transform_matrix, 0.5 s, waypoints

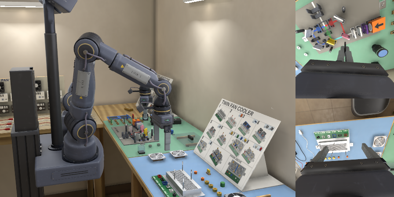R 360 -369 161, 0 0 -100, 0 100 0, 110. L 481 228 107, 1 0 -100, 44 90 1, 4. Base. Camera -68 -1518 605, 30 93 -21, 95 -31 0
right matrix: -1.000 0.000 -0.002 0.360 0.000 1.000 -0.001 -0.369 0.002 -0.001 -1.000 0.161; gripper: 0.110
left matrix: -0.897 0.441 0.010 0.481 0.442 0.897 0.004 0.228 -0.007 0.008 -1.000 0.107; gripper: 0.004
base: 0.000 0.000 0.000

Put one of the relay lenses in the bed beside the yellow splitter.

right matrix: -1.000 0.000 -0.001 0.361 0.000 1.000 0.000 -0.369 0.001 0.000 -1.000 0.161
left matrix: -1.000 -0.005 0.003 0.462 -0.005 1.000 -0.003 0.133 -0.003 -0.003 -1.000 0.076; gripper: 0.000
